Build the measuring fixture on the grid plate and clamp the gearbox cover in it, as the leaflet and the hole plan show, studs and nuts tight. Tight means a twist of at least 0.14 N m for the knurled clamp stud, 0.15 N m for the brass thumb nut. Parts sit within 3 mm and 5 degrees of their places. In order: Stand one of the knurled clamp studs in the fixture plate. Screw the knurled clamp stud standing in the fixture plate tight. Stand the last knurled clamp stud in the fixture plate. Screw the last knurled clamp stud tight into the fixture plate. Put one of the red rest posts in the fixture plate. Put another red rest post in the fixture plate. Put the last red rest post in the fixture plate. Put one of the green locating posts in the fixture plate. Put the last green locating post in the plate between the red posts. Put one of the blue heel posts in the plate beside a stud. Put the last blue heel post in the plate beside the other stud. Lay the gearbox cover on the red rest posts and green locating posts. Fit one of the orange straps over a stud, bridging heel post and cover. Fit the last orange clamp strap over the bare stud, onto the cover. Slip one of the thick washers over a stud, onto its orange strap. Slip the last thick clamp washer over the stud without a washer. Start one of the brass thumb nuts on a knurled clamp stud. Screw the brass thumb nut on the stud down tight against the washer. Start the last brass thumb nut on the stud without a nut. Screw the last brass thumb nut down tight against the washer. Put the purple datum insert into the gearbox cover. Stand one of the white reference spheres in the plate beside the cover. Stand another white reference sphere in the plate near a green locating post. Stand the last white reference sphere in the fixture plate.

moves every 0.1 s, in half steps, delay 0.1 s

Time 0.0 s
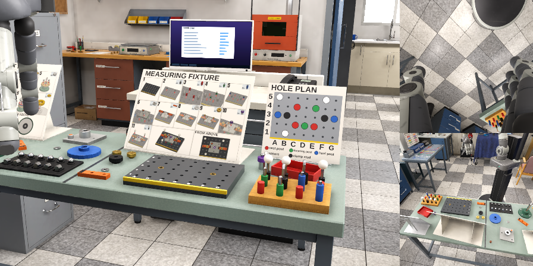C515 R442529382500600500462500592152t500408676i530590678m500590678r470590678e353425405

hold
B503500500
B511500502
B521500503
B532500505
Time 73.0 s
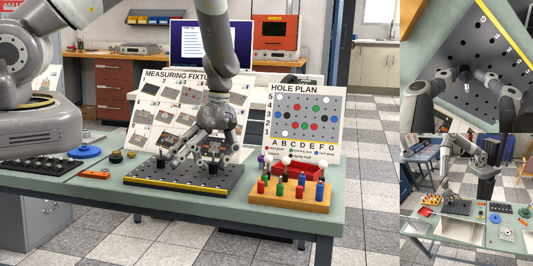C515 R509600546493600498407493465029t500473676i530624657m500525678r470624657e489461484

hold
Rt500506500m500495500
Rt500500499m500495500
Rt500505498m500494498r500499501
Rt500513495i500494505m500484493r500495505
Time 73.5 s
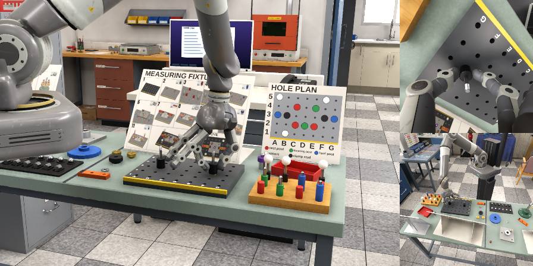C515 R510600547493600498407493465022t500475676i530624657m500520678r470624657e489461484

Rt500521492i500493506m500475488r500493506
Rt500522491i500492506m500473487r500493506
R500498500500512500500i500492506r500492506
R500498500500536500500i500492506r500492506
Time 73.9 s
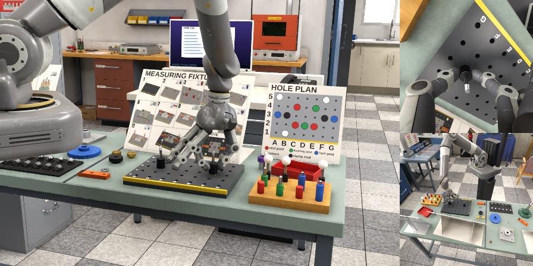C515 R510600547493600498405493468019t500477676i530616664m500519677r470617664e489461484

R500498500500566500500t500520492i500492505r500492506
R500498500500590500500i500492505r500492505
R500498500500604500500i500492505r500492505
R500498500500608500500i500492505r500493504
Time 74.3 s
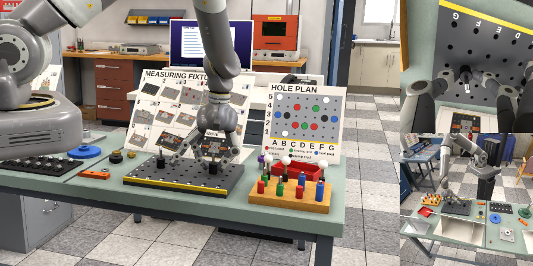C515 R509600547493600502405493531018t500477676i530606670m500519677r470607671e486458486

R498498499500608500500i500492505r500493504
R498498499500610500500i500492504
R499498497500608500500
R501498498500608500500r500497501
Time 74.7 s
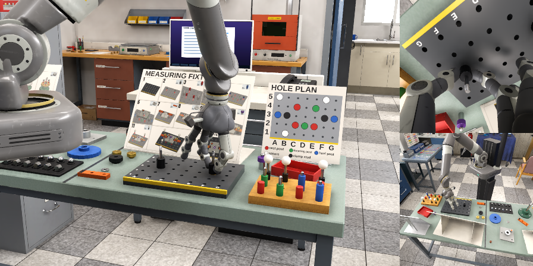C515 R509600547497600507460493591018t500477676i530597675m500519677r470600674e480453492

R500498500499610502500i500497501
R498498499499612502500r500497501
R498498499500612500500r500496501
R500498500498612499500
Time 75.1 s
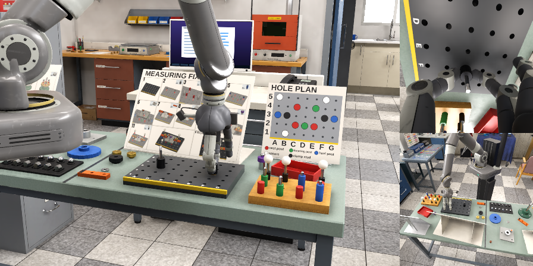C515 R509600547503600507543493590018t500477676i530594676m500519677r470596675e472449502

R500498500498614499500
R498498499500614500500
R499498497500612500500
R499498497498614499500
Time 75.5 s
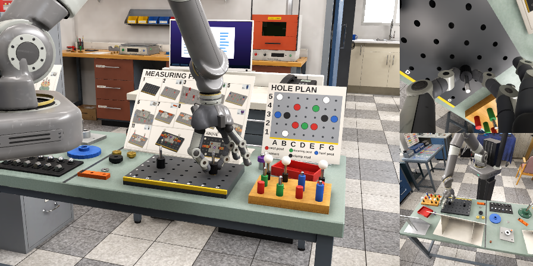C515 R510600548506600502597493525018t500477676i530594676m500519677r470594676e462449514

R498498499498614499500
R498498499500612500500
R500498500500614500500
R499498497500614500500
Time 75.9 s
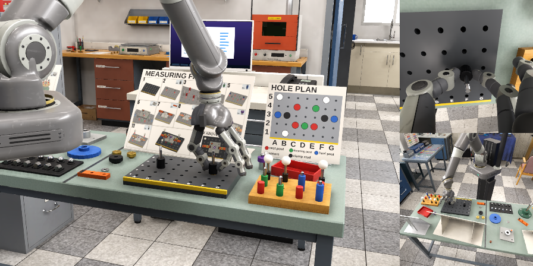C515 R510600548505600496581494441018t500477676i530594676m500519677r470594676e453452525

R499498497498612499500
R499498497497612501500
R499498497500614500500
R499500497500614500500
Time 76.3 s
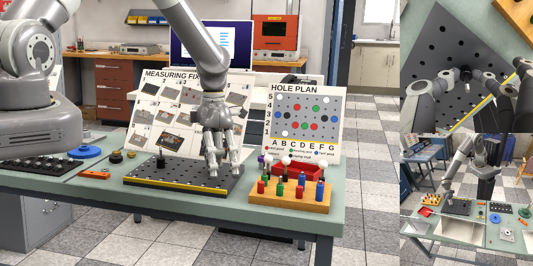C515 R510600547500600493506493400018t500477676i530594676m500519677r470594676e446457535

R498500499500612500500
R498500499500614500500
R498500499500614500500
R498500499500612500500e482528526
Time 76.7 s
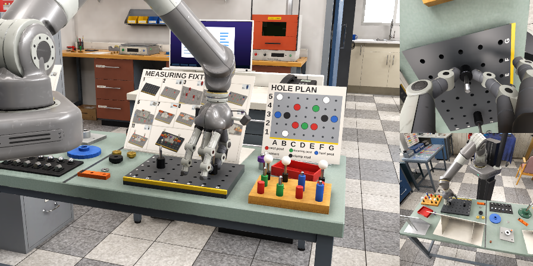C515 R510600547495600496427493432018t500477676i530594676m500519677r470594676e441464542

R498500499500602500500
R498500499500560500500
hold
hold
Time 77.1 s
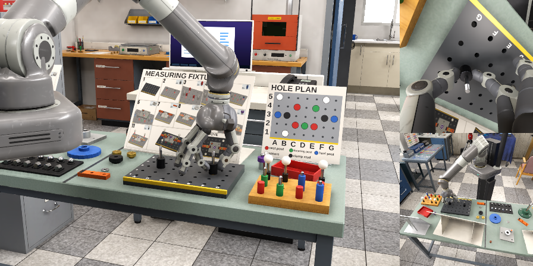C515 R510600547494600499404493473018t500477676i530594676m500519677r470594676e439467545

Rt500518493m500474488
R500498500t500509497m500487495
Rt500499500m500500501
R500500500500496500500t500498500m500501500
R500500500500492500500t500497500m500502500
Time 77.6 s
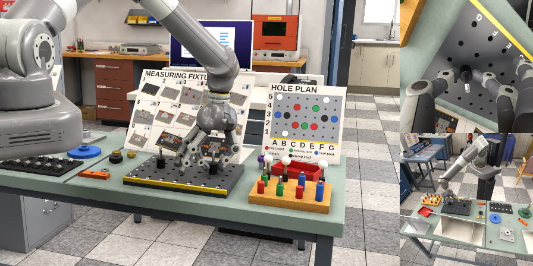C515 R510600547494600499404493472021t500476676i530594676m500520678r470594676e439467545

R500500500500474500500m500503499
R500500500500448500500t500498500i500502499r500502499
R500500500500420500500m500502500
R500498500500398500500i500510495r500510495
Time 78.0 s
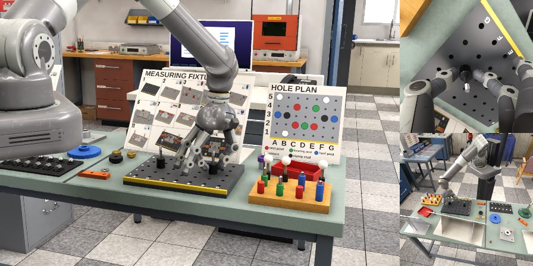C515 R510601547494600497416493446026t500473676i530595676m500523677r470595676e441465543

R500498500500388500500i500519489m500501501r500515492
R498500499500388500500i500520488r500521488
R498500499500388500500i500518488m500501500
R500498500500386500500i500511492r500512491
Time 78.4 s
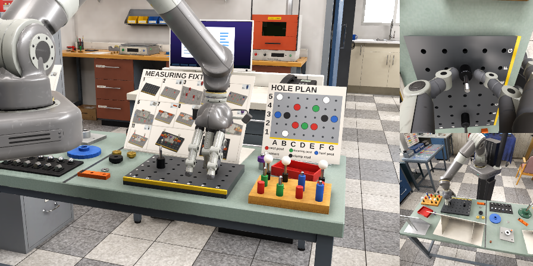C515 R510601547499600493486493401028t500473676i530614665m500524678r470613666e446458536

R500498500500388500500i500508494r500508493
R498500499500388500500r500506495
R498500499500388500500i500503498r500504497
R499500497500388500500
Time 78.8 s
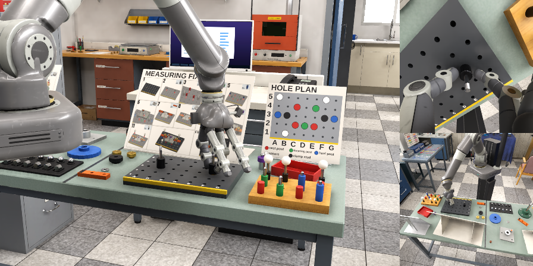C515 R510600547505600495567493426029t500473676i530624658m500525678r470623658e452453527

R501500498500388500500
R501500498502388501500i500501499
R500500500502388501500i500502498
R500500500500390500500
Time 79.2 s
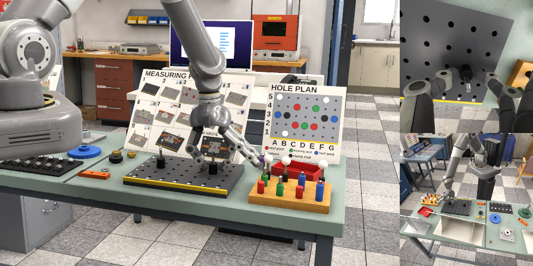C515 R510601547507600500600493504029t500473676i530623659m500525678r470624657e460449516

R500498500500390500500
R501498498501388503500
R501500498501388503500
R501500498500390500500
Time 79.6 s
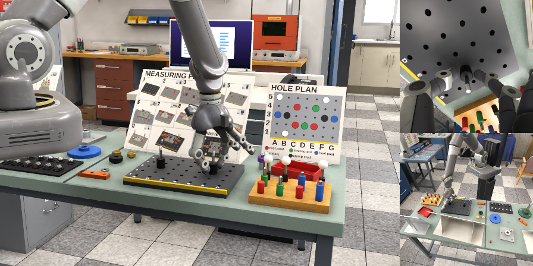C515 R509600547504600505561493579029t500473676i530623659m500525678r470624657e470449504

R501500498500388500500
R499500497500388500500
R501500498501390503500
R502500501501392503500
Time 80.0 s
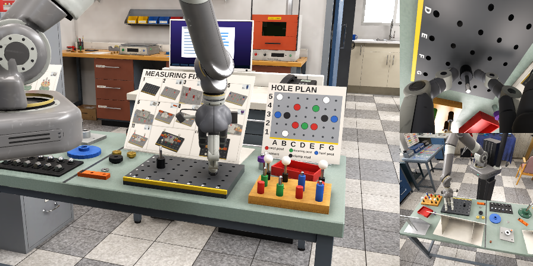C515 R509600547499600507480493598029t500473676i530623659m500525678r470624657e479452494

R500500500500394500500
R500500500500394500500
R500502500500394500500
R502502501500394500500
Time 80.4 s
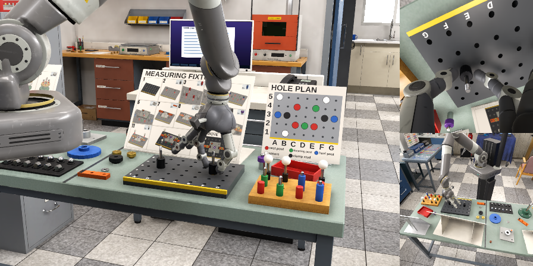C515 R509600547494600503414493551029t500473676i530623659m500525678r470624657e485457487

R501500503500392500500
R499500502500392500500i500503497r500500499
R500500500500422500500
R500500500500468500500r500501499
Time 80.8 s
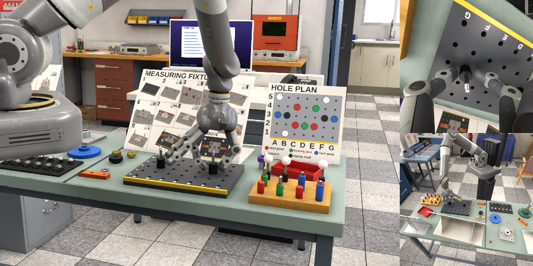C515 R510600547493600499404493474029t500473676i530623659m500525678r470624658e489461484

R500500500500494500500
hold
Rt500501500i500502498
Rt500506500m500495500
hold
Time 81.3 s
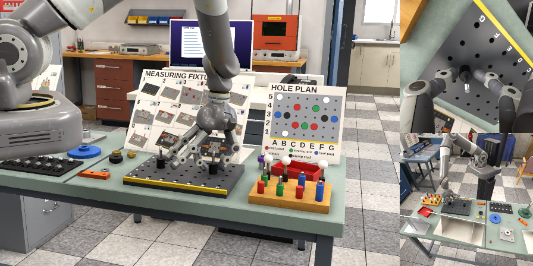C515 R510600547493600498406493467028t500473676i530622659m500525678r470625656e489461484

Rt500506500
Rt500500499m500495500
Rt500506497m500492497r500498502
Rt500514494i500499501m500481492r500493506
Rt500522491i500495504m500471486r500493506
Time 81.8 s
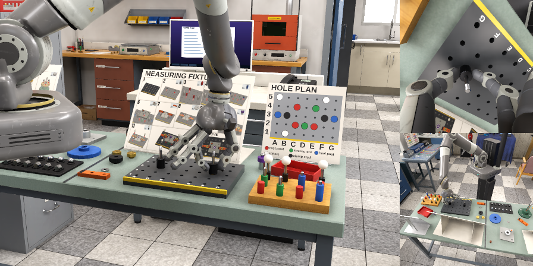C515 R510600547494600498406493467021t500476676i530621660m500520678r470624657e489461484

Rt500523491i500492506m500471486r500492506
R500498500500516500500i500491506r500492506
R500498500500540500500i500492506r500492506
R498498499500568500500t500521492i500492505r500492505
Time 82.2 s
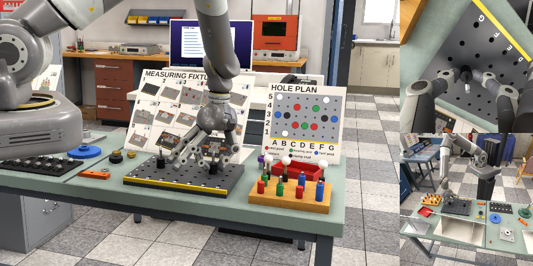C515 R510601547493600498403493476018t500477675i530612667m500519677r470614665e489460485

R498498499500592500500i500492505r500492505
R498498499500604500500i500495503r500492505
R498498499500608500500i500494503r500492505
R498498499500610500500r500492505
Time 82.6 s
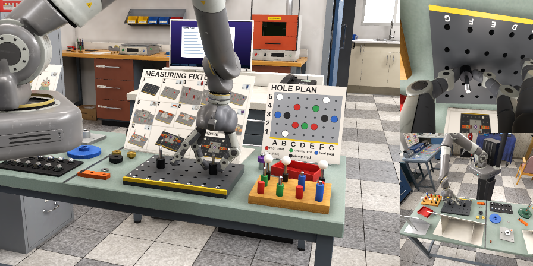C515 R509601547494600503411493545018t500478676i530605672m500519677r470605671e485456488

R499498502500608500500
R499498502500608500500i500495502r500496502
R499498502500608500500
R498498499500608500500i500495502
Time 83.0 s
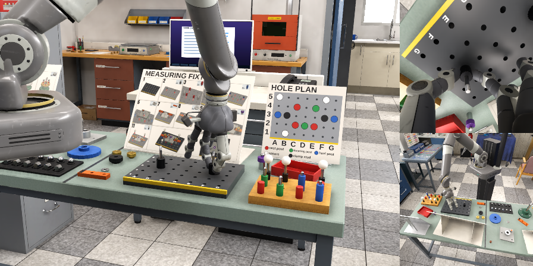C515 R509601547498600507474493596018t500478676i530598675m500519677r470598675e478452495

R498498499500610500500
R498498499500614500500r500499500
R500498500500614500500
R500498500500614500500
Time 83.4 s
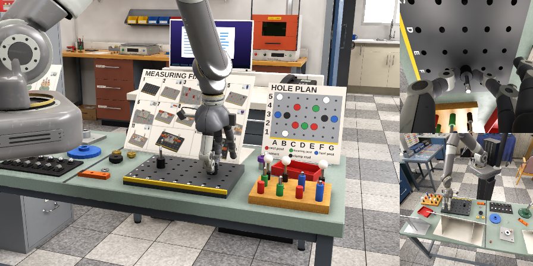C515 R509601547504600506556493582018t500478676i530595676m500519677r470596676e469449506

R501498498500614500500m500470486r500498500
R499498497498612499500
R499498497498612499500
R501498498500614500500
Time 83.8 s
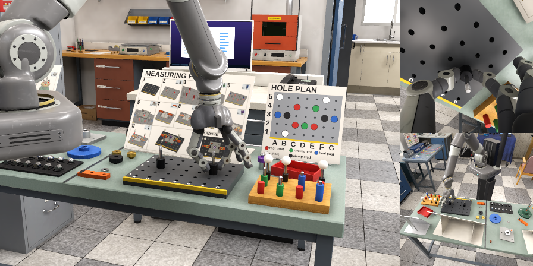C515 R510601548507600501599493510018t500478676i530595676m500519678r470594676e459449518

R499498497500614500500
R499498497498614499500
R499498497498614499500
R499498497500614500500
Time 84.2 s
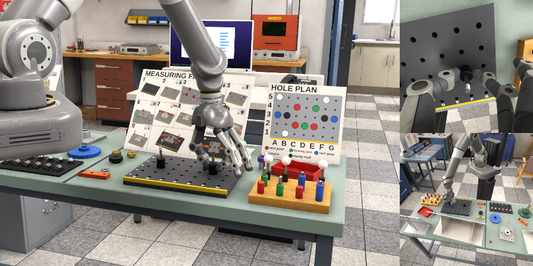C515 R510601548505600495571493430018t500478676i530595676m500519677r470594676e451453528

R498500496500614500500
R498500496500612500500e476526535
R499500497499612502500
R498500499499606502500
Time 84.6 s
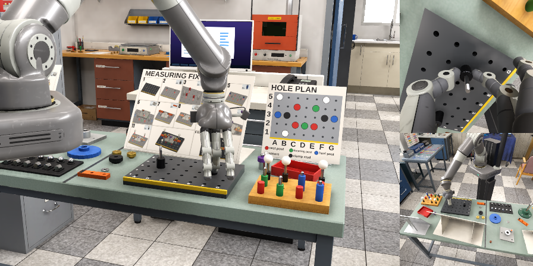C515 R510601547499600494491494401018t500478676i530595676m500519677r470594676e446459536

R498500499498590499500
R498498499498570499500
R498498499500552500500
R498498499500540500500
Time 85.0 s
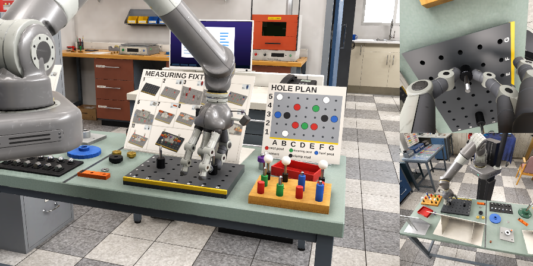C515 R510601547496600495434493426018t500478676i530595676m500519677r470594676e442464541

R498498499500536500500
R498500499500536500500
R498500499500536500500
R498500499500532500500
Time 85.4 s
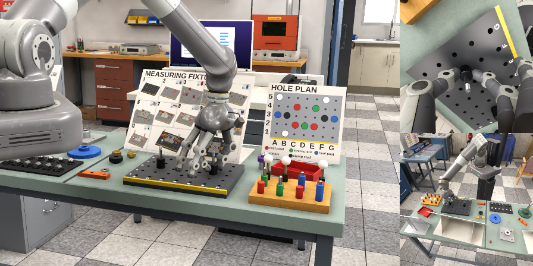C515 R510601547494600497415493447018t500478676i530595676m500519677r470594676e440466543

R498500499499524502500
R498500499499516502500
R499500497500514500500
R500500500500496500500
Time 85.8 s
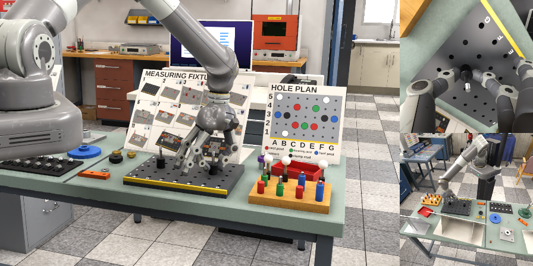C515 R510601547493600497408493461018t500478676i530595676m500519677r470594676e440467545

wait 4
Rt500511496m500483493
Rt500501500m500498500
Rt500499500m500501500
Rt500497500m500502500
